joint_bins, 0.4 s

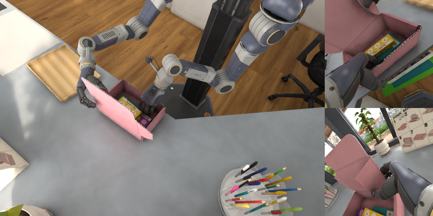R joints 38 35 -38 68 88 -58 5, 604 -122 891, -1 94 -34, 100 1 0, 50, tips 15 13 124, 21 78 125, 4 78 125, -13 79 121, -27 81 109. L joints -33 15 -5 98 -14 -87 35, 423 -18 772, -14 -5 -99, -99 3 13, 45, tips 15 -17 125, 21 -76 125, 4 -77 125, -12 -77 121, -28 -79 109. Torso joints 531. Base. Camera 808 282 1554, -45 -26 -86, -65 75 11

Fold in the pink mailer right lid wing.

136 131 133 122 132 116 121 124 127 128 128 128 128 128 128 128 128 128 128 128 128 128 128 128 128 128 128 128 128 128 137 128 128 128 128 128 128 128 128 128 128 128 128 128 128 128 128 128 128 128
